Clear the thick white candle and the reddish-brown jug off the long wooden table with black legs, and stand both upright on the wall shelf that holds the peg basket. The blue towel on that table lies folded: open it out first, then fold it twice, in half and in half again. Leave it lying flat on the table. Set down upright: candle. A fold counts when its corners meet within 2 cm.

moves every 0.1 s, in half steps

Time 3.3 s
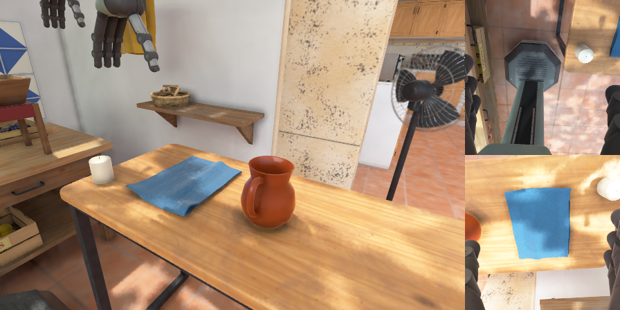C523 R445507390499600500414500551126t500425645i523574647m500574647r477574647e412425322 L374482462500600499585499448126t500576645i523426647m500426647r477426647e297415442

R497498498 L497498498
R497494498 L496494500
R496480500e502484504 L496482500e504484500
R497464501e502466504 L497466498e503468502
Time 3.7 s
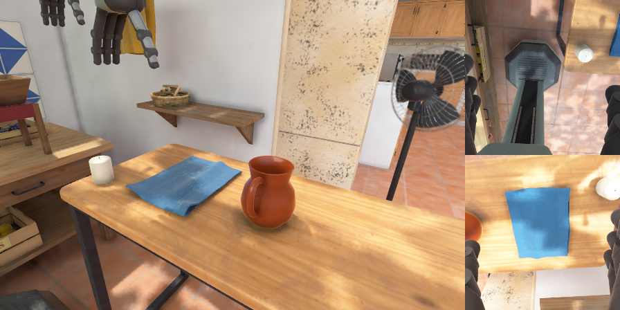C523 R445505390499600500414499551126t500425645i523574647m500574647r477574647e412424323 L374480462500600499585499448126t500576645i523426647m500426647r477426647e297413441

R496452500e500454504 L497452498e505458496
R497446498e497454505 L496446500e506458490
R497448498e500456504 L496448500e507458492
R498454499e502458504 L497456498e505460499
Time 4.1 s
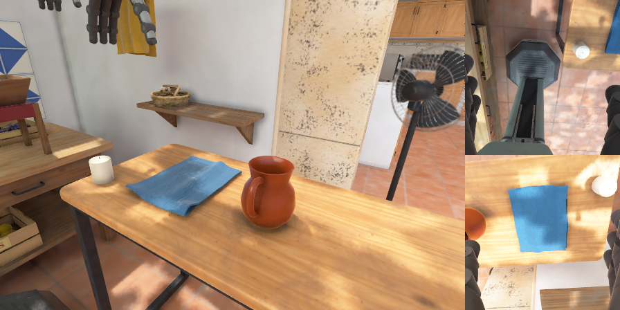C523 R445493390499600500414500551126t500425645i523574647m500574647r477574647e412414323 L374468462500600499585499448126t500576645i523426647m500426647r477426647e298404440

R497458501e502458504 L498460499e504460500
R497456501e502458504 L497458501e505460499
R497458498e502460504 L496458500e504462500
R497466498e506462501 L495466497e502464508
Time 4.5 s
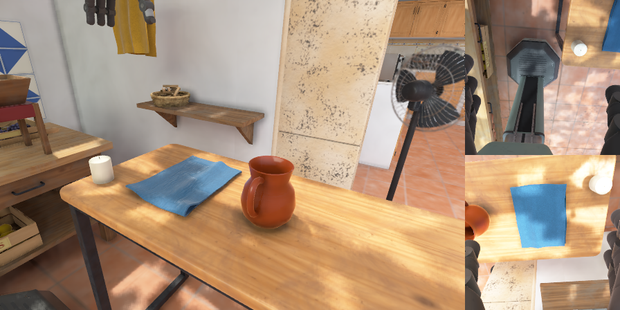C523 R445485390499600500414500551126t500425645i523574647m500574647r477574647e412404323 L374460462500600499585499448126t500576645i523426647m500426647r477426647e298395440

R497482498e508476502 L495482497e503476511
L496496500
hold
hold
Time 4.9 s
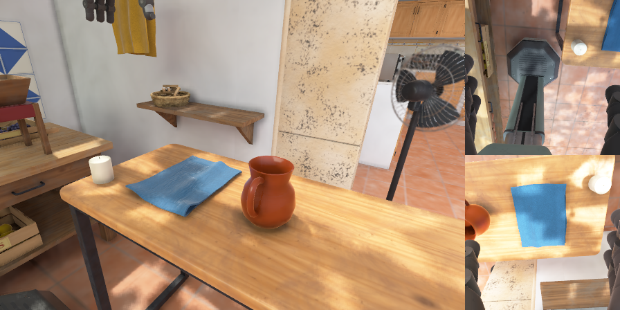C523 R445484390499600500414500551126t500425645i523574647m500574647r477574647e413402323 L374459462500600499585499448126t500576645i523426647m500426647r477426647e298391442

R496496500
hold
R496500500500498500500
R502516501503494499500
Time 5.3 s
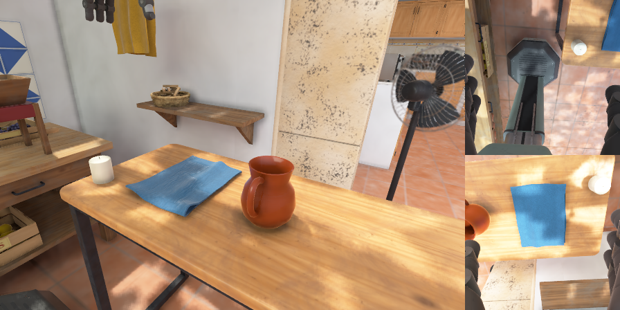C523 R445484391499600500414499550126t500425645i523574647m500574647r477574647e413402323 L374459462500600499585499448126t500576645i523426647m500426647r477426647e297391442

R510538503504486500500e515516497
R516562505508478502500e521524496
R515584506512470503500e530534492
R510602510517466503500e536544486
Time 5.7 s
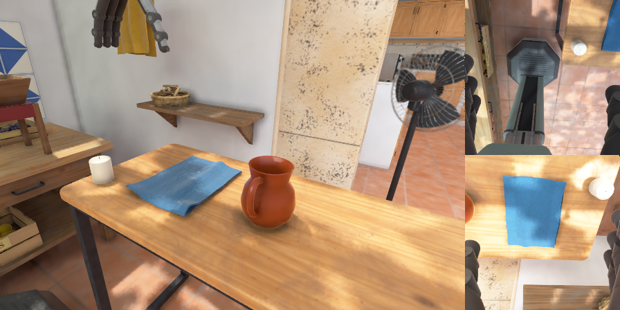C523 R449500392496600507406494534126t500425645i523574647m500574647r477574647e417407321 L374459462500600499585499448126t500576645i523426647m500426647r477426647e298392442

R500620516521462503500e541554485
R487634522527460502500e542564483
R471642527534460501500e542574480
R452640530537464500500e538580478
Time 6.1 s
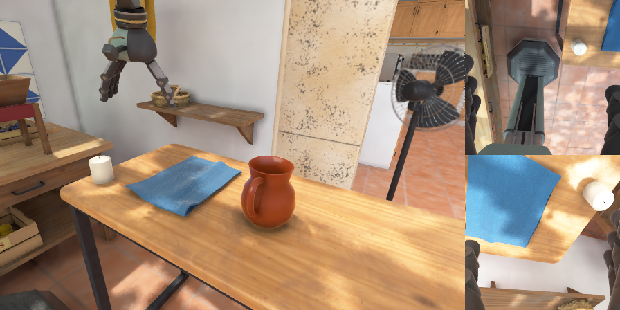C523 R446526397490597523401488507126t500425645i523574647m500574647r477574647e426420318 L374459462500600499585499448126t500576645i523426647m500426647r477426647e297391442

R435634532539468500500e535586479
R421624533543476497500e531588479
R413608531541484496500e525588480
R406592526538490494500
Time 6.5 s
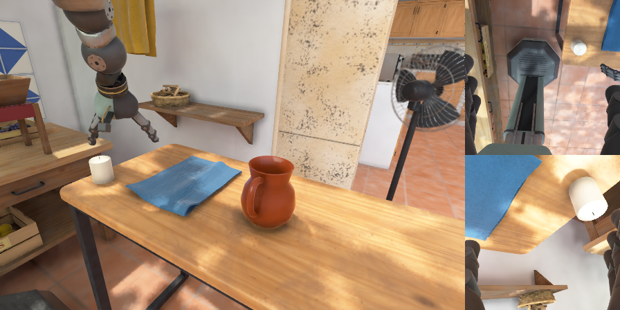C523 R428555405484585550402491484126t500425645i523574647m500574647r477574647e433438314 L374459462500600499585499448126t500576645i523426647m500426647r477426647e297391442

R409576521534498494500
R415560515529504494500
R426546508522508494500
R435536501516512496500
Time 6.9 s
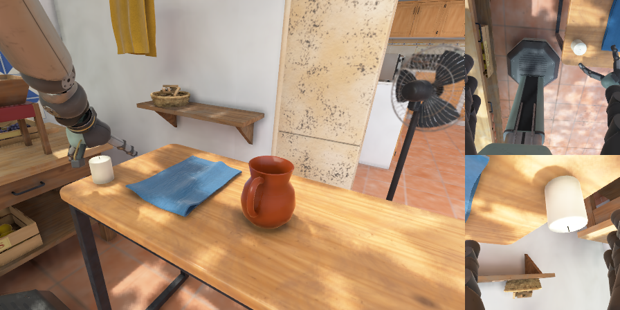C523 R411567408489574566401497486126t500425645i523574647m500574647r477574647e435456311 L374459462500600499585499448126t500576645i523426647m500426647r477426647e297391442

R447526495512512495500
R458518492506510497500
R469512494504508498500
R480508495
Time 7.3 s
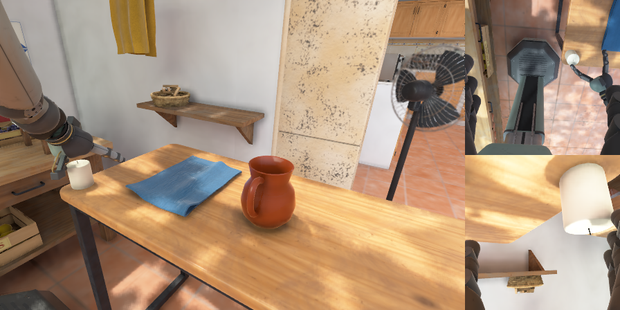C523 R404571407495571570400500494126t500425645i523574647m500574647r477574647e435465310 L374459462500600499585499448126t500576645i523426647m500426647r477426647e298391442

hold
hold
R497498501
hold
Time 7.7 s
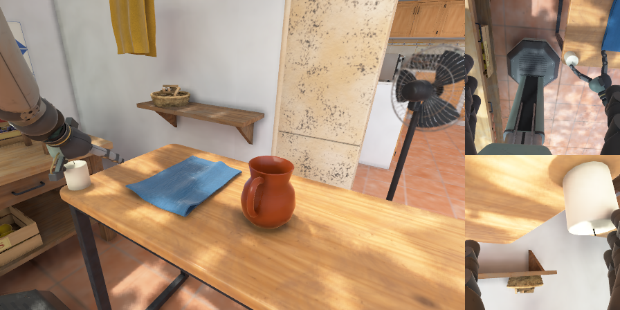C523 R403571407495571570400500494126t500425645i523574647m500574647r477574647e435466310 L374459462500600499585499448126t500576645i523426647m500426647r477426647e298392442

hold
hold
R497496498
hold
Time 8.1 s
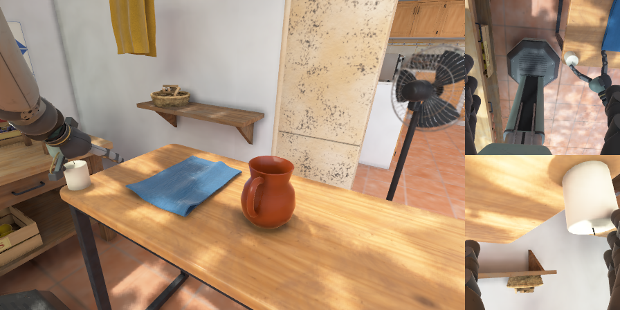C523 R403571407495571571400500494126t500425645i523574647m500574647r477574647e435466310 L374459462500600499585499448126t500576645i523426647m500426647r477426647e298392442

hold
R489500496t500501500i500499500m500499500r500499500
R482500494t500504500i500496500m500496500r500496500
R479500492t500508500i500492500m500492500r500492500
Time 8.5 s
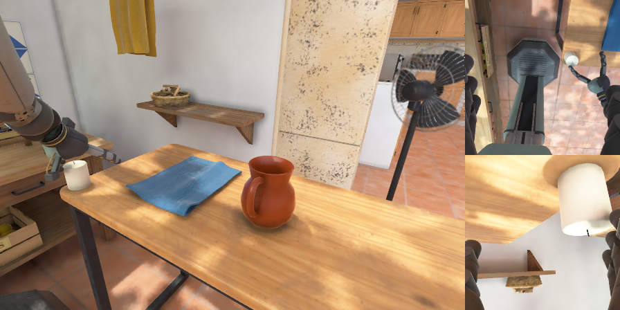C523 R401571406496571570400500494126t500427645i523571647m500571647r477571647e435466310 L374459462500600499585499448126t500576645i523426647m500426647r477426647e298392442

R479500492t500510500i500490500m500490500r500490500
R481502493t500510500i500489500m500489500r500489500
R481502493t500509500i500489500m500489500r500489500
R481502493t500507499i500489499m500489499r500489499
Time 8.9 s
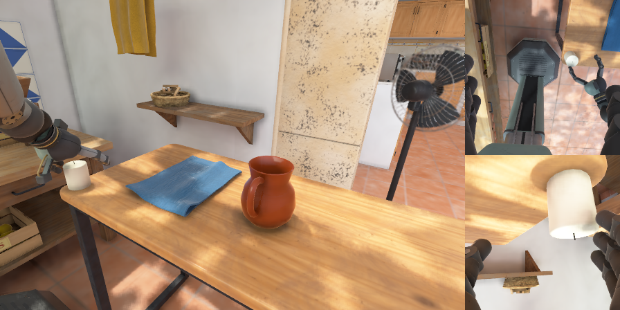C523 R398572405496571570400500494102t500438646i523558647m500558647r477558647e434468309 L374459462500600499585499448126t500576645i523426647m500426647r477426647e298392442

R481502493t500506500i500489500m500489500r500489500
R479502492t500506500i500496500m500496500r500496500
R479500492t500507500i500496500m500496500r500496500
R481502493t500505500i500499500m500499500r500499500
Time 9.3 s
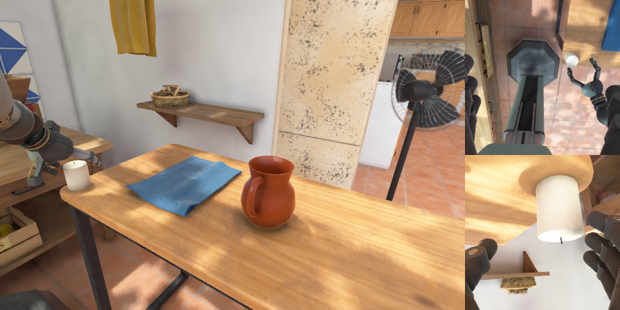C523 R394572403496571570400500494089t500444646i523551647m500551647r477551647e434470309 L374459462500600499585499448126t500576645i523426647m500426647r477426647e298392442

R482502494t500503500i500495500m500495500r500495500
R483504497t500499499i500499500m500499500r500499500
R485504498t500502499
R485508503t500503500i500499500m500499500r500499500
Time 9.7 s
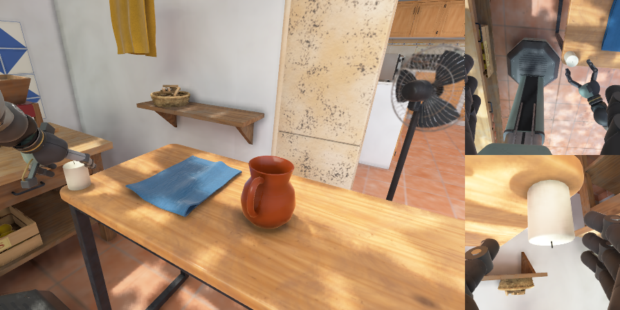C523 R391573403496571570400500494085t500445645i523548647m500548647r477548647e433473308 L374459462500600499585499448126t500576645i523426647m500426647r477426647e298392442

R484514507t500511500i500495500m500495500r500495500
R487522518t500503500i500501500m500501500r500501500
R491528527e493548508
R495532532i500503500m500503500r500503500
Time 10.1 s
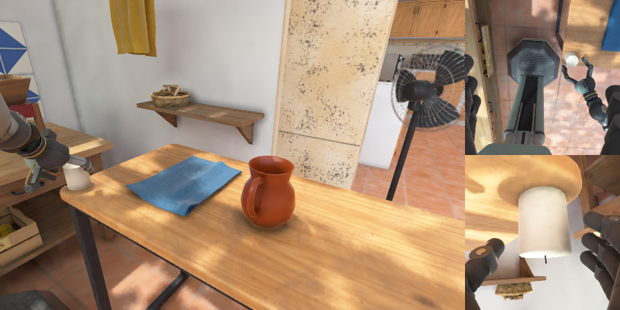C523 R389579407496571571400500494080t500451645i523548647m500548647r477548647e431482308 L374459462500600499585499448126t500576645i523426647m500426647r477426647e298391442

R497530533
R496520519
hold
hold
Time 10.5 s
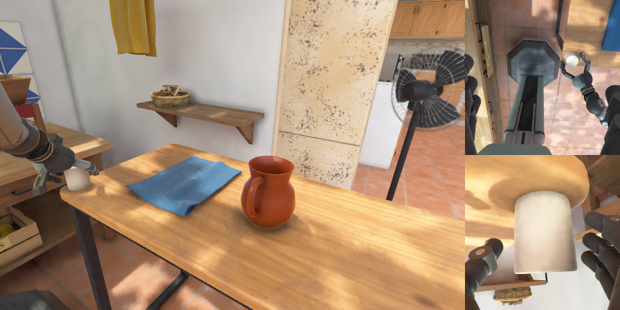C523 R389583411496571570400500494082t500450645i523549647m500549647r477549647e430488309 L374459462500600499585499448126t500576645i523426647m500426647r477426647e298391442

R497496501
R498498499
R502498489
R505500480
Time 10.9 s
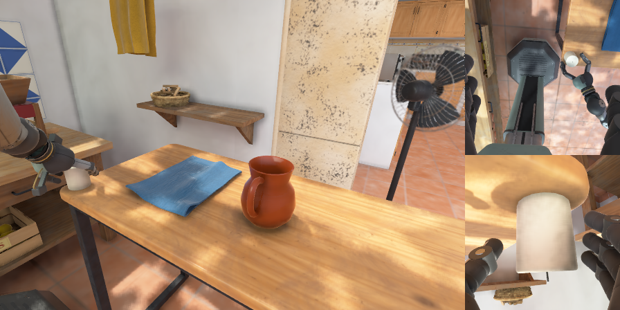C523 R389582409496571571400500494082t500450645i523549647m500549647r477549647e430487309 L374459462500600499585499448126t500576645i523426647m500426647r477426647e298391442

R503500483
hold
hold
hold
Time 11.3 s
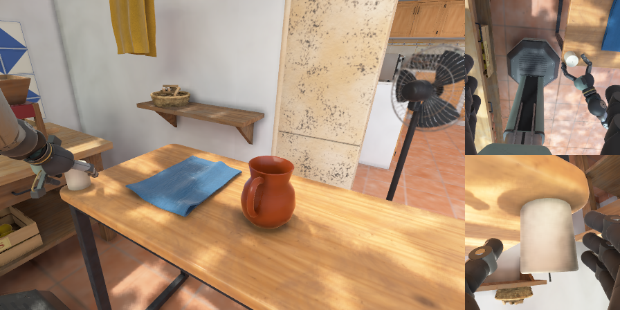C523 R390583408496571571400500494082t500450645i523549647m500549647r477549647e431486309 L374459462500600499585499448126t500576645i523426647m500426647r477426647e298391442

Rt500505500i500497500m500497500r500497500
Rt500508500i500493500m500493500r500493500
Rt500511500i500490500m500490500r500490500
Rt500510500i500488500m500488500r500488500
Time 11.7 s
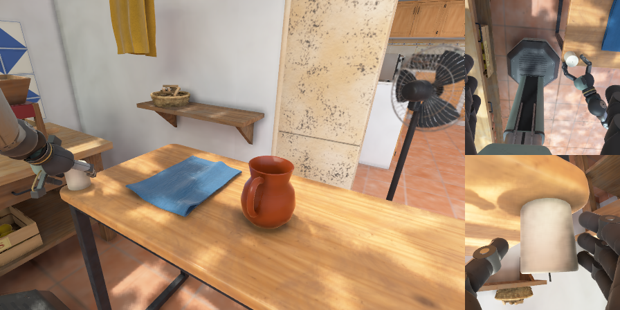C523 R390583408496571571400500494067t500457645i523542647m500542647r477542647e431486309 L374459462500600499585499448126t500576645i523426647m500426647r477426647e298391442

Ri500488500m500488500r500488500
Rt500507500i500488500m500488500r500501500
Rt500509500i500495500m500495500
Rt500505500i500495500m500500499
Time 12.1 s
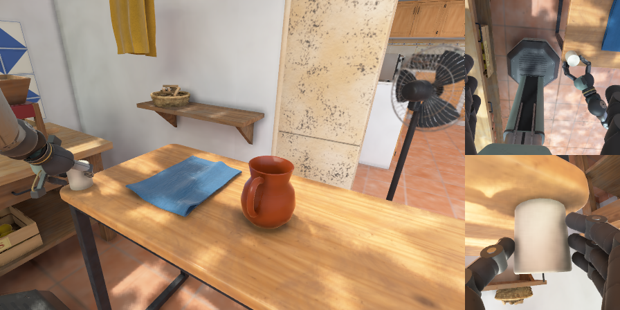C523 R390583408496571571400500494053t500463645i523531647m500534647r477540647e431486309 L374459462500600499585499448126t500576645i523426647m500426647r477426647e298391442

Rt500502499i500500499m500498499r500495499
Rt500504499i500498499m500494499r500492499
Rt500506498i500498499m500492499r500490499
Rt500507499m500492499
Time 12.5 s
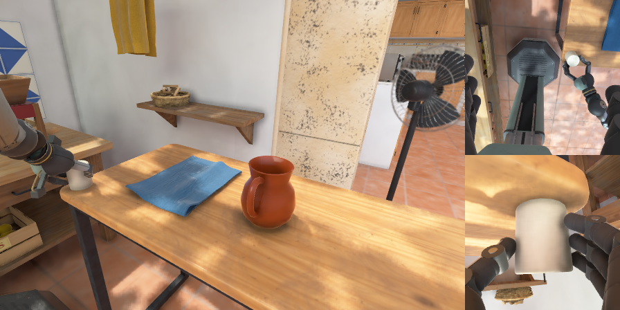C523 R390583408496571570400500494052t500464645i523529646m500534647r477535646e431486309 L374459462500600499585499448126t500576645i523426647m500426647r477426647e298391442

R498486499t500508499i500497500m500492499r500494500
R498466499m500492499
R497450501t500509499m500492499
R497444501
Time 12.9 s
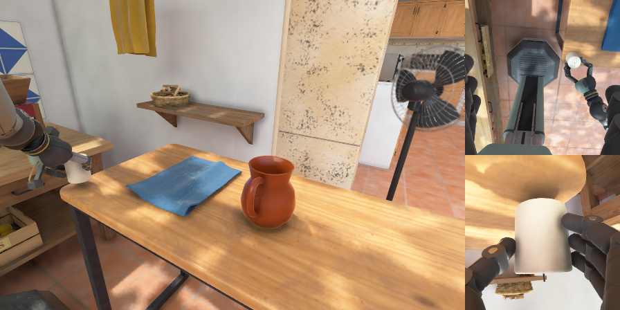C523 R390576408496571570400500494052t500464645i523527646m500533647r477535647e432481309 L374459462500600499585499448126t500576645i523426647m500426647r477426647e298391442

R497456498
R497478498
R498494499
hold
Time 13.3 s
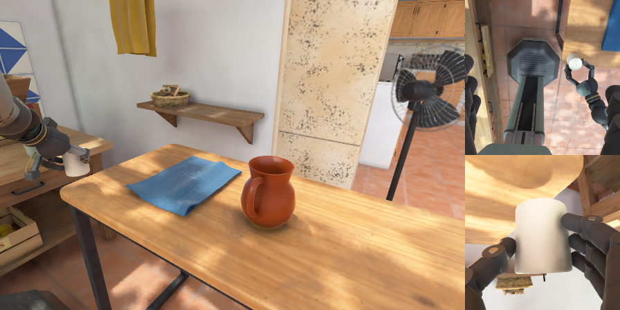C523 R390571408496571570400500494051t500464645i523526646m500533647r477535647e433476309 L374459462500600499585499448126t500576645i523426647m500426647r477426647e298391442

hold
R520486537500504500500
R542472575500508500500
R554466594501510498500
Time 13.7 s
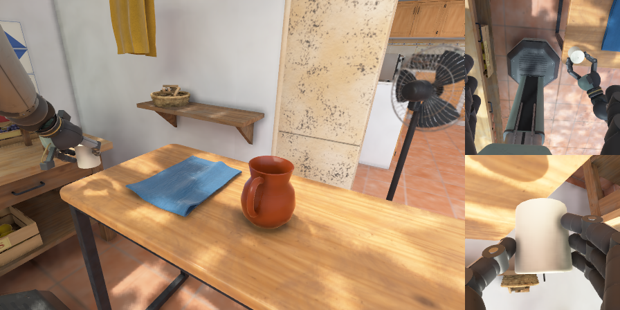C523 R396568418498571571400500497051t500465645i523526646m500534647r477535647e434478310 L374459462500600499585499448126t500576645i523426647m500426647r477426647e298391442

R554468591500510500500
R555466589500512500500
R553466588500512500500
R550466589500510500500
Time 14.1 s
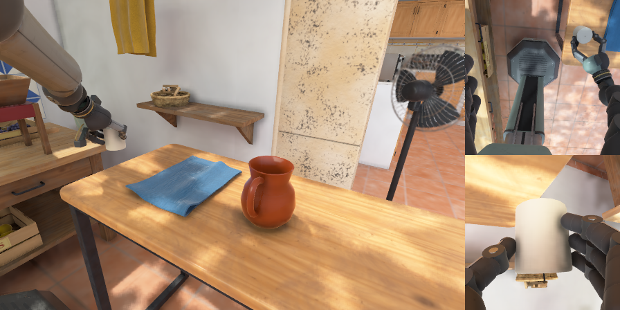C523 R407562438504571570400500505051t500465645i523526646m500534647r477535647e435487318 L374459462500600499585499448126t500576645i523426647m500426647r477426647e298391442

R552466590500510500500
R551468587501510498500
R552468590501510498500e507540576
R551468587500510500500
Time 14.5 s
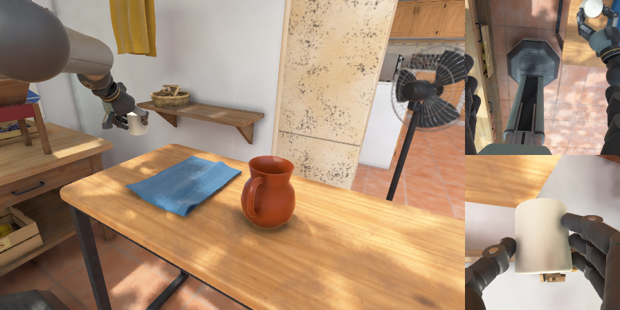C523 R418556455508571570401500512051t500465645i523526646m500534647r477535647e436497332 L374459462500600499585499448126t500576645i523426647m500426647r477426647e297391442

R549468586500510500500
R549468586500510500500
R550466589500510500500
R548466588501510498500
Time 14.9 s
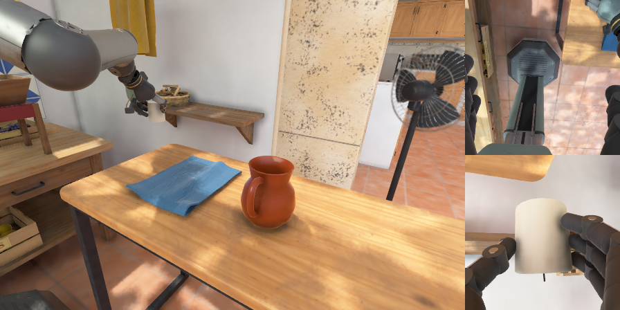C523 R431549477514571569402499520051t500465645i523526646m500534647r477535647e436503351 L374459462500600499585499448126t500576645i523426647m500426647r477426647e297391442

R549468586501510498500
R551470587500510500500
R551472587500510500500
R550478589501510498500
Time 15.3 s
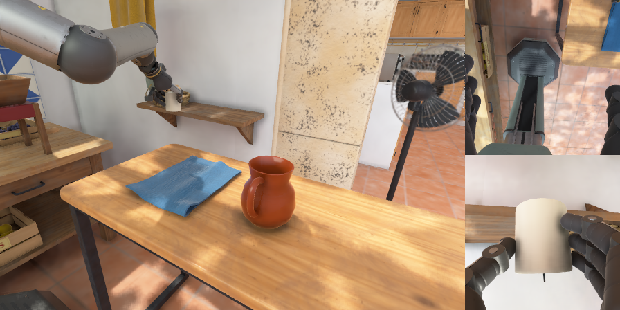C523 R443544497519571568404499527051t500465645i523526646m500534647r477535647e434503370 L374459462500600499585499448126t500576645i523426647m500426647r477426647e297391442

R550484589501510498500
R552490590501510498500
R553496588501512498500
R548504581501512498500
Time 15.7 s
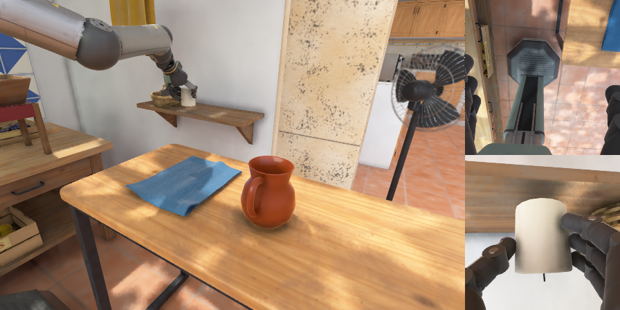C523 R454543517524571566406499534051t500465645i523526646m500534647r477535647e428498391 L374459462500600499585499448126t500576645i523426647m500426647r477426647e297391442

R541508570501510498500
R527514546
R513520521
R504524505
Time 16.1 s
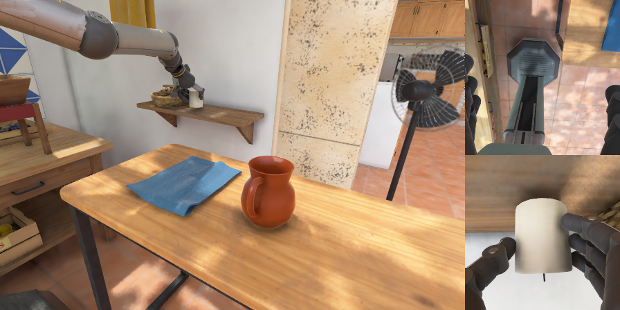C523 R459548526526571565407500537051t500465645i523526646m500534647r477535647e421493404 L374459462500600499585499448126t500576645i523426647m500426647r477426647e297391442

R502524501t500506499m500494499r500495499
R497516501t500502500m500498500r500498500
Rt500499500m500501500r500501500
Ri500501500
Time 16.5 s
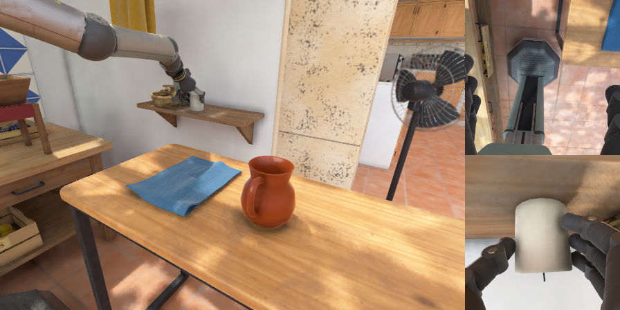C523 R460551527526571566407500537054t500463645i523526646m500534647r477536647e419494405 L374459462500600499585499448126t500576645i523426647m500426647r477426647e297391442

Rt500499500i500502500m500501500r500501500
Rt500499500m500501500r500501500
Rt500497500i500504500m500503500r500503500
Rt500494500i500509501m500506500r500507500
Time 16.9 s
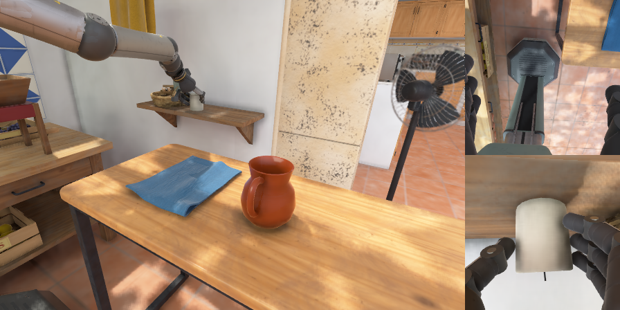C523 R460551527526571566407500537057t500462645i523529646m500536647r477538647e420494405 L374459462500600499585499448126t500576645i523426647m500426647r477426647e297391442

Rt500491500i500515501m500509500r500509500
Rt500489500i500517501m500511500r500511500
Rt500490500i500514500m500509500
hold
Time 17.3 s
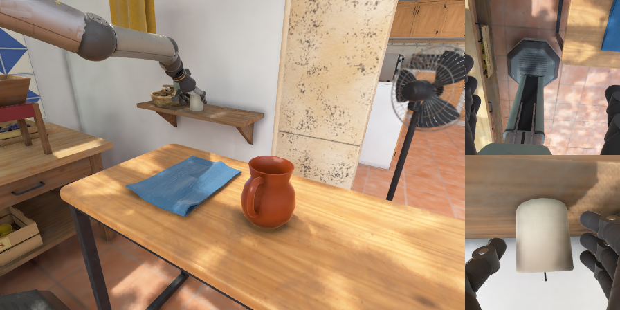C523 R460551527526571566407500538078t500452645i523546647m500547647r477548647e420494405 L374459462500600499585499448126t500576645i523426647m500426647r477426647e297391442

hold
Rt500499500
hold
hold
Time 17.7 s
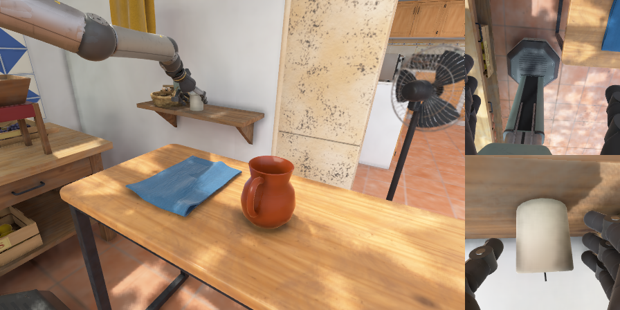C523 R460551527526571566407500538081t500450645i523548647m500548647r477549647e420494405 L374459462500600499585499448126t500576645i523426647m500426647r477426647e297391442

hold
hold
hold
R495496497
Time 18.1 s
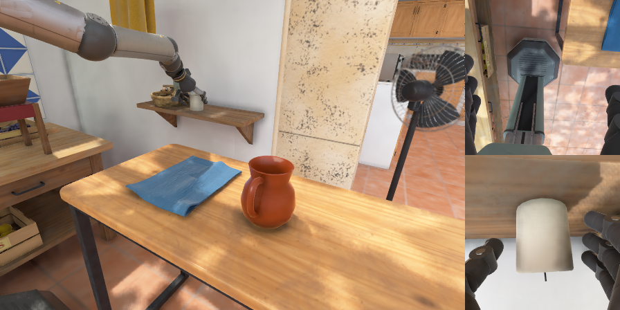C523 R460551527526571566407500538081t500450645i523548647m500548647r477549647e420494405 L374459462500600499585499448126t500576645i523426647m500426647r477426647e297391442

hold
hold
hold
R486470473t500496500i500504500m500504500r500503500
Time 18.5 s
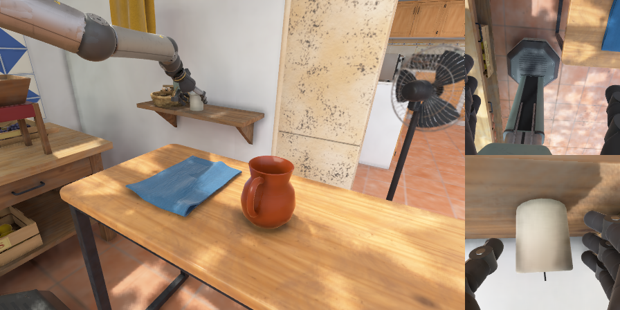C523 R459550526526571566407500538081t500450645i523549647m500549647r477549647e420494405 L374459462500600499585499448126t500576645i523426647m500426647r477426647e297391442

R477444448t500493500i500507500m500507500r500507500
R479436432t500490500i500510500m500510500r500510500
R484448433t500489500i500511500m500511500r500511500
R498466423499506502500t500489500i500512500m500512500r500511500
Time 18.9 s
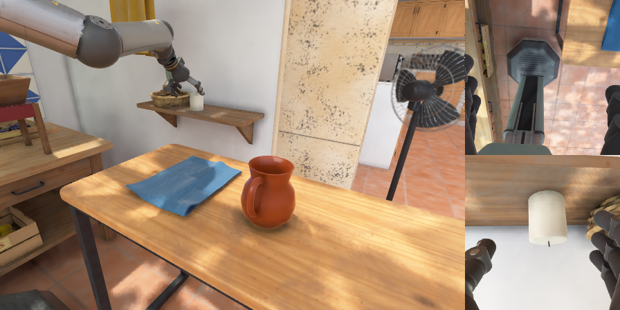C523 R456538512527570566408500538102t500440645i523559647m500559647r477560647e429497390 L374459461500600499585499448126t500576645i523426647m500426647r477426647e297391442

R513482413499514502500t500490500
R526496404497516501500t500492499m500505499r500505499
R534504397497516501500e526502423
R537506397499518502500t500499500e523498421
